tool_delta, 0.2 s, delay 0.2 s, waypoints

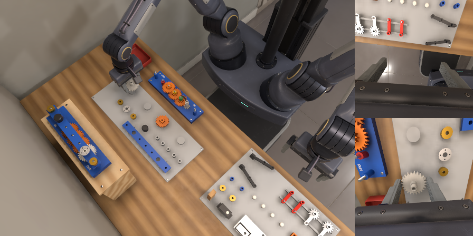R -214 930 555, 1 100 1, -74 1 -67, 50. L 323 821 215, 0 100 0, -70 0 71, 110. Base. Camera 990, -4 91 41, 100 4 0

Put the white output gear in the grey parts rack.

R497507534499500500497 L500500500
